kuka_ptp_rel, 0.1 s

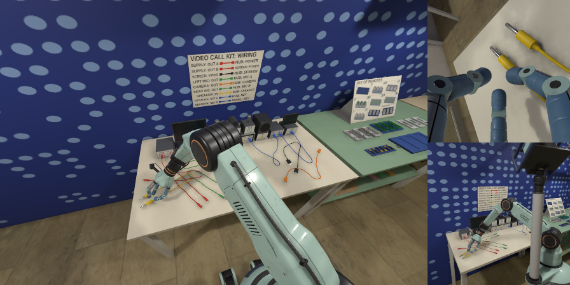R joints -23 52 84 58 53 49, 440 400 56, -26 67 -70, 25 -65 -72, 20, tips 0 -18 147, 16 9 146, -16 9 147. Torso joints 277. Base. Head -14 44. Camera 52 190 731, 70 -17 -69, -24 -97 0

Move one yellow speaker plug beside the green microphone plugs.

PTP_REL {A1 -0.42, A2 1.05, A3 -0.71, A4 0.40, A5 -0.43, A6 -0.18}
GRIP(20.4)
